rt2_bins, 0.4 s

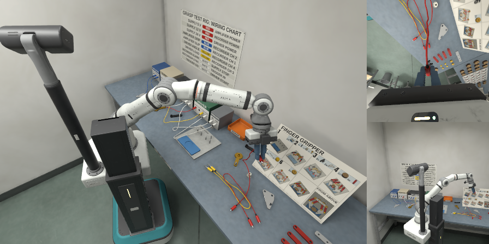R -367 -577 353, -38 -1 -92, -11 -99 6, 12. Base. Camera -780 -143 1015, 71 -19 -68, -25 -97 1

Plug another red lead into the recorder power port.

0 132 112 205 112 167 214 255 128 128 128
